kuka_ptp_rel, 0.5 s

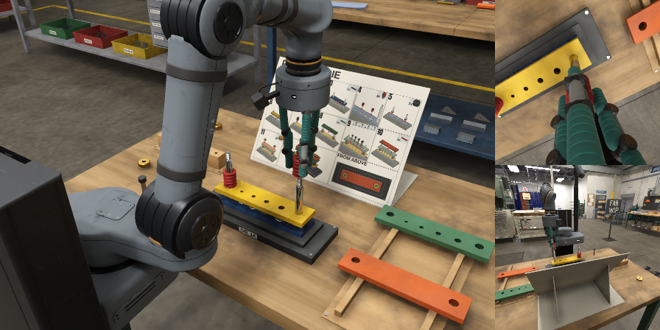R joints 79 -73 9 100 -24 83 -42, 404 -189 196, 1 0 -100, 19 -98 0, 31. Torso joints 760. Base. Camera -294 -560 686, 69 50 -53, 57 -82 -3

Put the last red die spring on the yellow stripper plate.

PTP_REL {A1 2.13, A2 -2.42, A3 4.38, A4 7.50, A5 5.15, A6 -14.69, A7 5.34}
GRIP(23.1)
